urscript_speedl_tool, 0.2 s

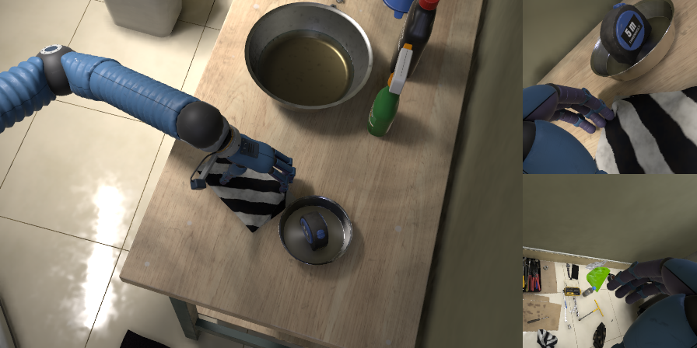R -549 1001 -226, 0 100 0, 47 0 -88, 116, tips 15 -27 139, 23 111 142, 6 111 142, -11 112 137. L 32 1212 526, 3 100 0, -100 3 8, 112, tips 15 23 140, 23 -104 142, 6 -104 142, -11 -105 138. Camera 2107, 4 91 41, 100 -4 0

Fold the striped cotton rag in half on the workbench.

speedl(in_tool([0.000, 0.000, 0.000, 0.00, 0.00, 0.00]), a=5) # right
rq_move(0) # right
set_thumb([0.000, 0.000, 0.000]) # right
set_index([0.000, 0.000, 0.000]) # right
set_middle([0.000, 0.000, 0.000]) # right
set_ring([0.000, 0.000, 0.000]) # right
speedl(in_tool([-0.002, -0.007, -0.001, 0.00, 0.00, 0.00]), a=5) # left
rq_move(1) # left
set_thumb([0.004, 0.016, -0.007]) # left
set_index([0.000, -0.015, 0.000]) # left
set_middle([0.000, -0.016, 0.000]) # left
set_ring([0.000, -0.016, 0.000]) # left
